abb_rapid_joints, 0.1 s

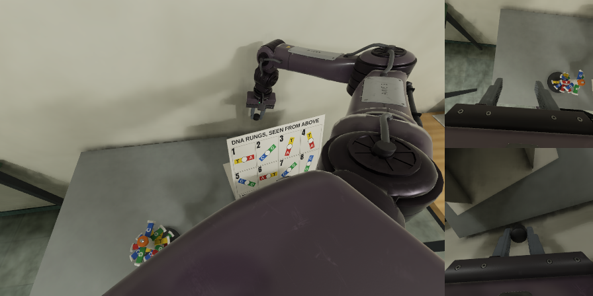R joints 75 74 -90 78 -73 -3 137, 458 -511 205, 3 -3 -100, 68 74 0, 28. L joints 112 98 -87 126 -84 12 -88, 411 356 439, 40 -22 -89, -50 -87 0, 60. Torso joints 869. Base. Head -38 56. Camera 110 -44 788, 44 -34 -83, -62 -79 0
T_ROB_R: MoveAbsJ [74.9,73.8,-89.7,78.1,-73.3,-3.1,136.6], vmax, fine, tool0;
T_ROB_R: g_MoveTo 28.3;
T_ROB_L: MoveAbsJ [112.0,97.6,-87.4,126.0,-84.0,11.9,-87.9], vmax, fine, tool0;
T_ROB_L: g_MoveTo 59.6;
Set_torso [869.2];
Set_base [0.0,0.0,0.0];
Set_head [-38.0,56.1];

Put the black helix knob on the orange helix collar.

T_ROB_R: MoveAbsJ [76.7,73.1,-88.3,82.1,-76.5,-4.4,136.2], vmax, fine, tool0;
T_ROB_R: g_MoveTo 0.0;
T_ROB_L: MoveAbsJ [112.0,97.5,-87.4,125.9,-84.0,11.9,-87.9], vmax, fine, tool0;
